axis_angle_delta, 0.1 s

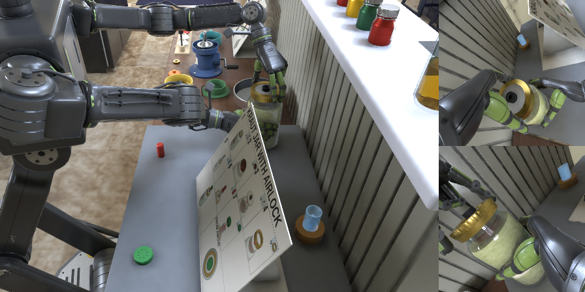R 595 88 895, 91 34 -24, 35 -94 1, 96, tips 15 -14 122, 21 108 123, 5 107 125, -12 106 122, -28 102 104. L 603 92 998, 0 -1 -100, -27 96 -1, 96, tips 15 13 123, 24 -105 125, 6 -106 126, -10 -41 60, -21 -40 55. Base. Camera 228 -754 1540, 20 74 -64, 97 -26 0

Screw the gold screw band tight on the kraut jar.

right position: 0.0 0.0 0.0; rotation: 0.82 0.57 -0.02 0.2; gripper: 9.2; thumb: -0.2 2.0 0.3; index: -0.1 -2.1 0.5; middle: 0.0 -1.4 0.1; ring: 0.0 -0.7 0.2; little: 0.0 0.0 0.0
left position: 0.0 -0.2 0.1; rotation: 0.14 -0.02 0.99 3.0; thumb: 0.0 0.1 0.0; index: 0.0 -0.1 0.0; middle: -0.1 -0.1 0.0; ring: 0.0 0.2 0.3; little: 0.0 0.0 0.2
base: 0.0 0.0 0.0
